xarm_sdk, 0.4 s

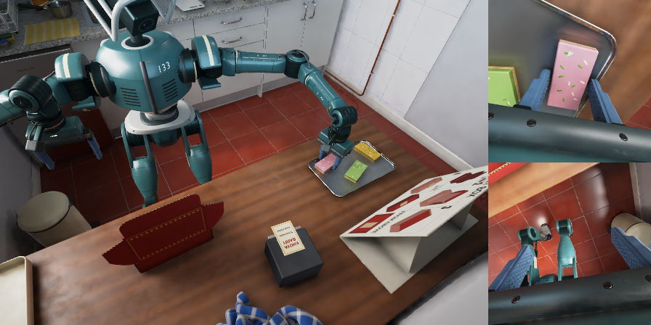R 348 -228 1080, 0 0 -100, 0 -100 0, 110. L 424 560 883, -1 0 -100, -94 -35 1, 53. Base. Camera 969 46 1637, -63 21 -75, 31 95 1
right.set_servo_cartesian([348.1, -228.4, 1080.5, -180.0, 0.0, 0.0])
right.set_gripper_position(850)
left.set_servo_cartesian([423.8, 559.9, 883.4, 179.7, 0.1, -69.8])
left.set_gripper_position(413)
base.move(0.0, 0.0, 0.0)

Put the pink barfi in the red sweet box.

right.set_servo_cartesian([348.4, -228.2, 1080.6, -180.0, 0.0, 0.0])
left.set_servo_cartesian([424.2, 559.1, 880.5, 179.9, -0.1, -69.8])
left.set_gripper_position(369)
base.move(-0.1, -0.3, 0.0)
